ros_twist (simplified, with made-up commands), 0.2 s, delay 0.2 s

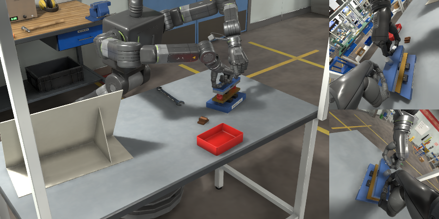R 567 -63 101, -1 -1 -100, 24 97 -1, 4, tips 18 34 106, 18 60 107, 6 45 63, -10 42 56, -22 41 51. L 566 64 101, 0 1 -100, -72 69 0, 4, tips 18 -33 106, 18 -60 108, 6 -45 63, -10 -42 56, -22 -42 51. Base. Camera 1408 -1533 909, -54 69 -47, 80 60 -4

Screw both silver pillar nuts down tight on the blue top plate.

right_twist: {linear: {x: -0.001, y: -0.004, z: 0.000}, angular: {x: -0.01, y: 0.03, z: -1.25}}
right_gripper: {position: 0.000}
right_thumb: {thumb_x: 0.000, thumb_y: 0.000, thumb_z: 0.000}
right_index: {index_x: 0.000, index_y: 0.000, index_z: 0.000}
right_middle: {middle_x: 0.000, middle_y: 0.000, middle_z: 0.000}
right_ring: {ring_x: 0.000, ring_y: 0.000, ring_z: 0.000}
right_little: {little_x: 0.000, little_y: 0.000, little_z: 0.000}
left_twist: {linear: {x: 0.002, y: -0.003, z: 0.001}, angular: {x: 0.02, y: 0.01, z: -1.23}}
left_gripper: {position: 0.000}
left_thumb: {thumb_x: 0.000, thumb_y: 0.000, thumb_z: 0.000}
left_index: {index_x: 0.000, index_y: 0.000, index_z: 0.000}
left_middle: {middle_x: 0.000, middle_y: 0.000, middle_z: 0.000}
left_ring: {ring_x: 0.000, ring_y: 0.000, ring_z: 0.000}
left_little: {little_x: 0.000, little_y: 0.000, little_z: 0.000}
cmd_vel: {linear: {x: 0.000, y: 0.000}, angular: {z: 0.00}}
